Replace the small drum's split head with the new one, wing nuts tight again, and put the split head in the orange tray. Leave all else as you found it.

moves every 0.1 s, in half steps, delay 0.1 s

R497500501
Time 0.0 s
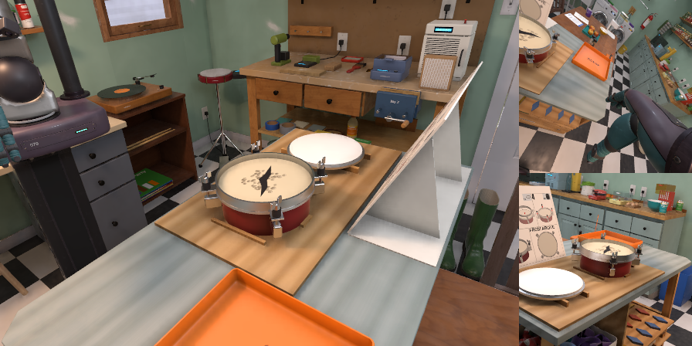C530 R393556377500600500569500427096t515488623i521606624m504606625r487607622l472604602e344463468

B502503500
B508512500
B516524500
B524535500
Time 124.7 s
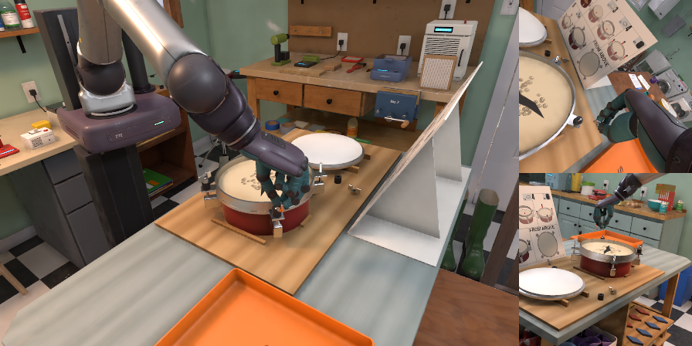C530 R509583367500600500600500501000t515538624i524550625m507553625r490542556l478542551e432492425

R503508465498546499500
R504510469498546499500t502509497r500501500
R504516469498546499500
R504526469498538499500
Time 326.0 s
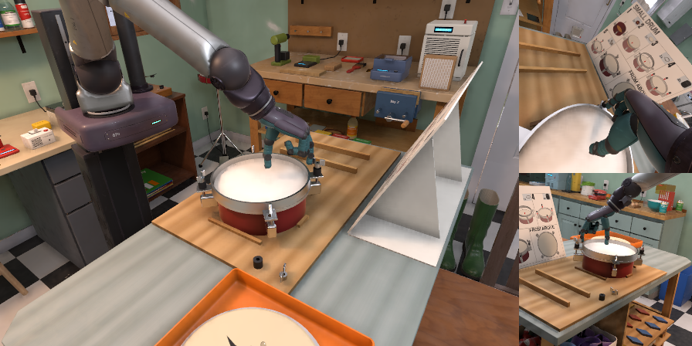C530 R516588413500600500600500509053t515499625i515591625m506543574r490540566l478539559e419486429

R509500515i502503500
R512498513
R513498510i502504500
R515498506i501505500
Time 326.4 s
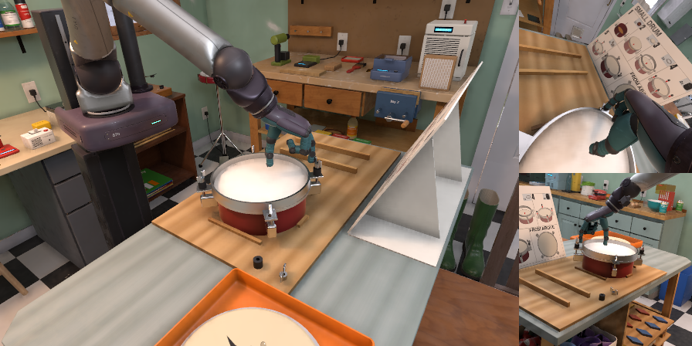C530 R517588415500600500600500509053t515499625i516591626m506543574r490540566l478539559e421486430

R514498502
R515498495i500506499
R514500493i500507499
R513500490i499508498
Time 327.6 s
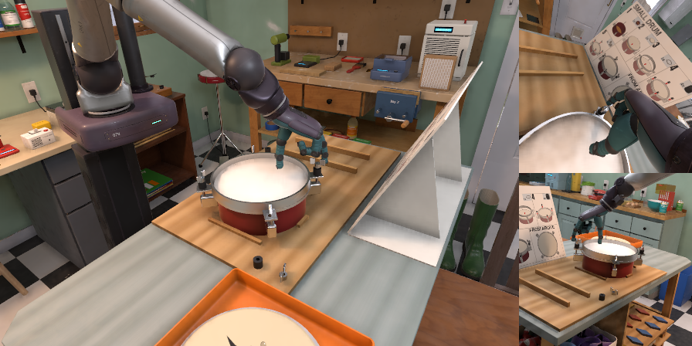C530 R522588412500600500599500510057t515499625i516600624m506543574r490540566l478539559e424489428

R490498481i497496501
R489498485i498495501
R486498486i499495501
R485498490i500494501
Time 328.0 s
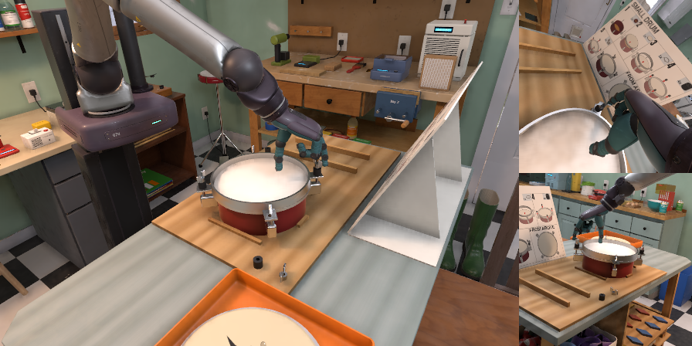C530 R522588409500600500600500510057t515499625i514599625m506543574r490540566l478539559e423489427

R481498493i500494501
R482500497i500494501
R480500501i501494501
R481500503
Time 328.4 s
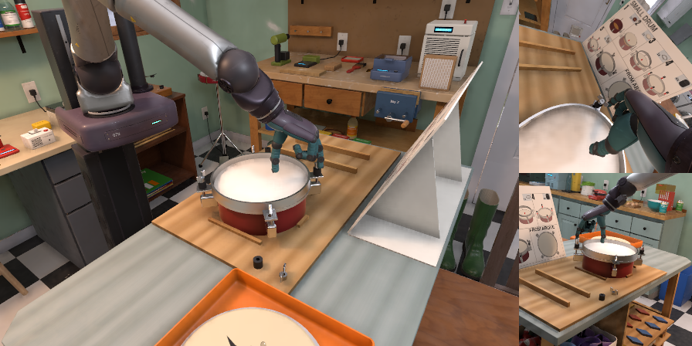C530 R519588408500600500600500509056t515499625i514596625m506543574r490540566l478539559e422489427

R482500508i501495501
R485498509
R488498513i501496500
R490498513
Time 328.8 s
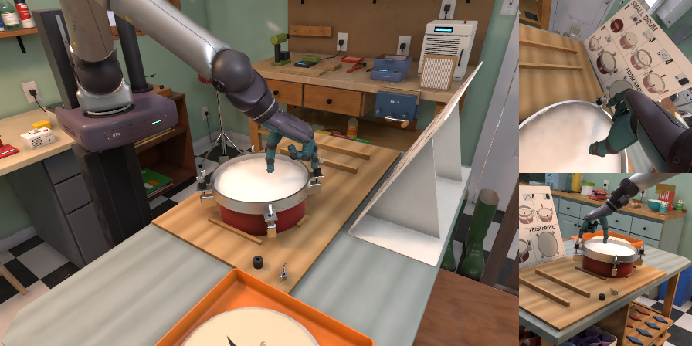C530 R517588408500600500600500509054t515499625i514593626m506543574r490540566l478539559e420488427

R491500516
R494498515i502499500
R497498518i502500501
R499498519
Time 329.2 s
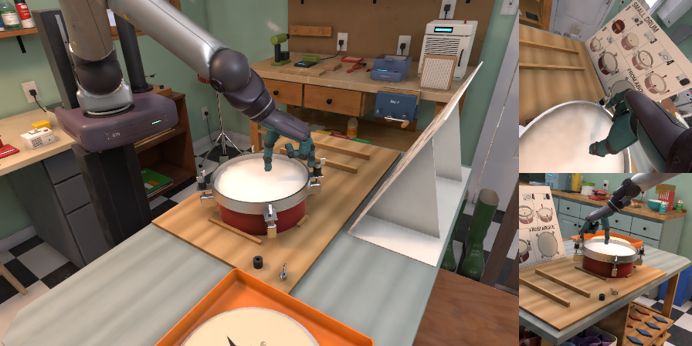C530 R516589410500600500600500509053t515499625i514592625m506543574r490540566l478539559e419487428

R501498518i502501501
R502498516i502501500
R504500517
R507500516i502502500
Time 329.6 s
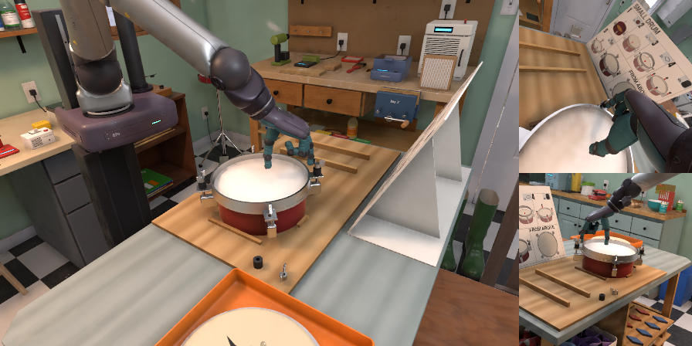C530 R516588413500600500600500509053t515499625i515592626m506543574r490540566l478539559e420486429

R509500515
R511500509i502504499
R514498508i501505499
R514498503
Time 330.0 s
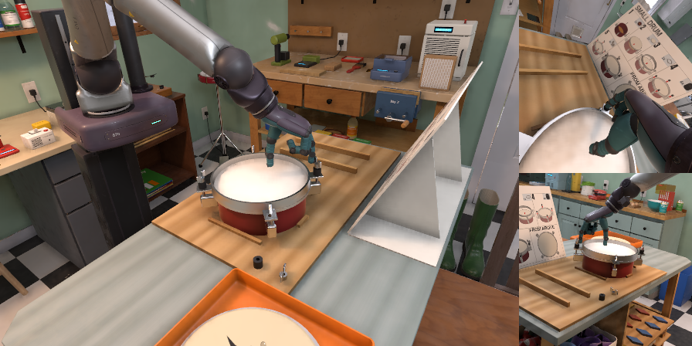C530 R517589415500600500600500509053t515499625i516591626m506543574r490540566l478539559e421486430

R515498500i500506499
R515498495i500507499
R514500493
R513500490i500508499
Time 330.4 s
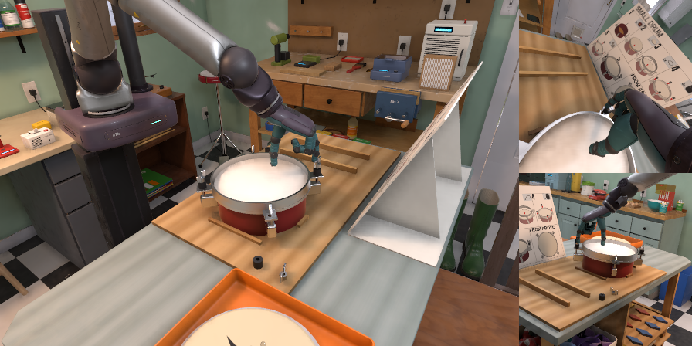C530 R520589415500600500600500509053t515499625i516591626m506543574r490540566l478539559e423487430

R510498487i499508498
R507498483i498506498
R503498482
R502496479i497504499
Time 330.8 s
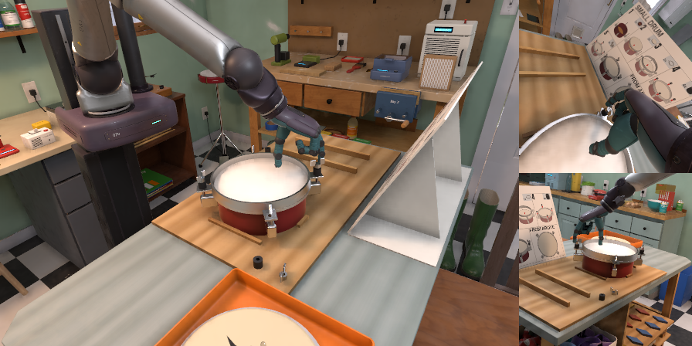C530 R522589414500600500600500510055t515499625i517596625m506543574r490540566l478539559e424488429

R500496478i497503499
R500496478i497501500
R497498480i497499500
R493496480i498497501
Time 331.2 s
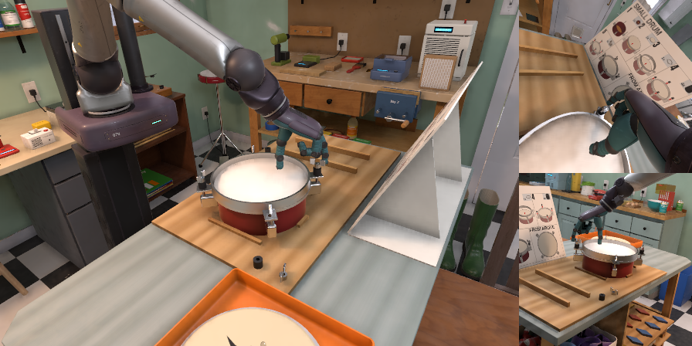C530 R522589412500600500599500510057t515499625i515599624m506543574r490540566l478539559e424489428

R490496481i498496501
R487496484i499495501
R486498486
R485498490i499495501
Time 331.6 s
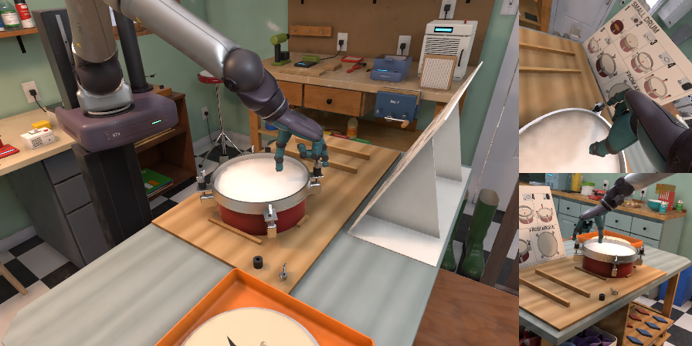C530 R522588409500600500600500510057t515499625i514598625m506543574r490540566l478539559e424490427

R488498493i499495501
Ri500494501
hold
Ri501495500
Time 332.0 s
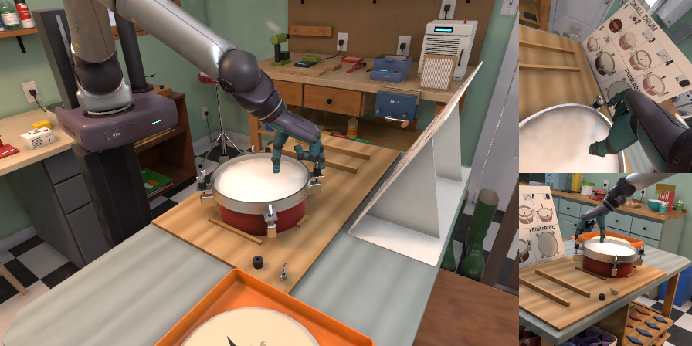C530 R520588407500600500600500509055t515499625i513596625m506543574r490540566l478539559e422489427

hold
Ri502496500
hold
hold
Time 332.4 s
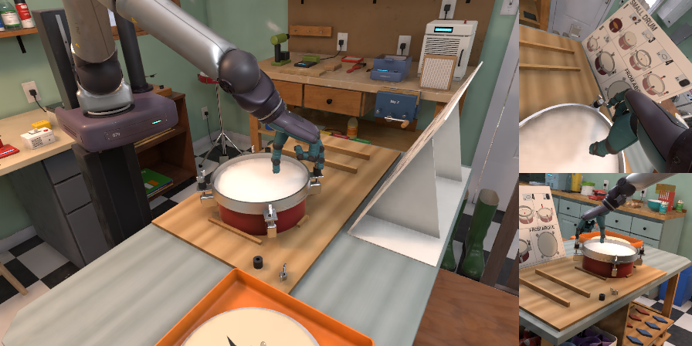C530 R520588407500600500600500509054t515499625i514593625m506543574r490540566l478539559e422489427

Ri502498501
hold
R495498502
R490500504
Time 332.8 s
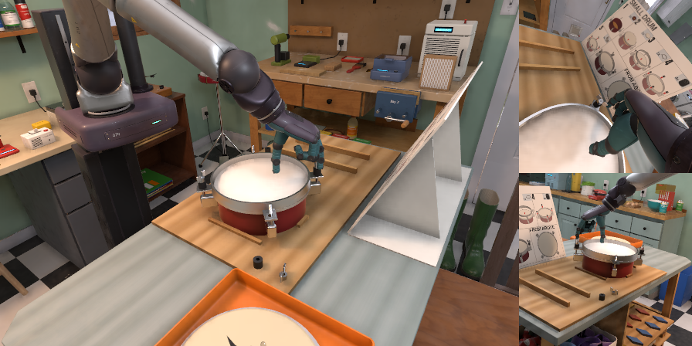C530 R520588407500600500600500509054t515499625i515593625m506543574r490540566l478539559e422489427

R485500505i502498501
R482498508
R481498510
R483498510i501498500
